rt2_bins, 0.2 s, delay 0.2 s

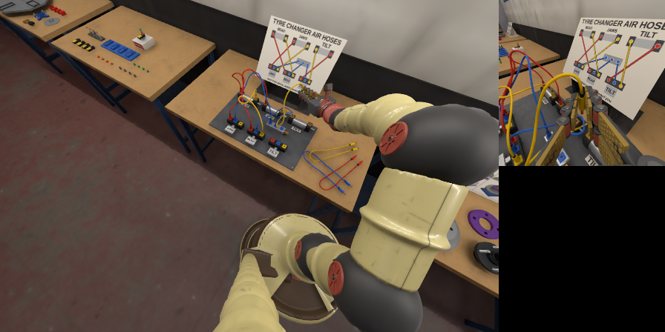R 720 66 281, 83 43 -36, 47 -88 2, 12. Base. Camera 36 202 858, 41 8 -91, 18 -98 0

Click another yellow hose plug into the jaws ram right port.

0 121 118 167 119 146 131 255 128 128 128
